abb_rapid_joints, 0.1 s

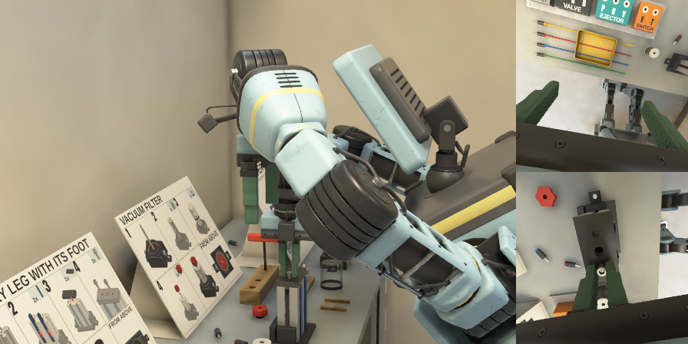R joints 141 26 -94 108 -73 89 -12, 447 -68 159, 1 0 -100, -100 -7 -1, 12. L joints 170 48 -94 97 128 -115 57, 411 264 385, 0 -1 -100, 0 -100 1, 110. Torso joints 331. Base. Camera 110 1341 679, 27 -94 -21, -96 -27 -2
T_ROB_R: MoveAbsJ [141.1,25.6,-93.7,108.1,-72.8,88.9,-11.9], vmax, fine, tool0;
T_ROB_R: g_MoveTo 12.1;
T_ROB_L: MoveAbsJ [169.8,47.6,-94.0,96.9,128.1,-115.4,57.2], vmax, fine, tool0;
T_ROB_L: g_MoveTo 110.0;
Set_torso [330.9];
Set_base [0.0,0.0,0.0];

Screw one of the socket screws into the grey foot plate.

T_ROB_R: MoveAbsJ [143.5,25.5,-96.4,108.2,-71.3,87.0,15.9], vmax, fine, tool0;
T_ROB_R: g_MoveTo 0.0;
T_ROB_L: MoveAbsJ [169.9,47.5,-94.0,96.8,128.1,-115.5,57.2], vmax, fine, tool0;
Set_base [-0.2,-0.2,0.0];
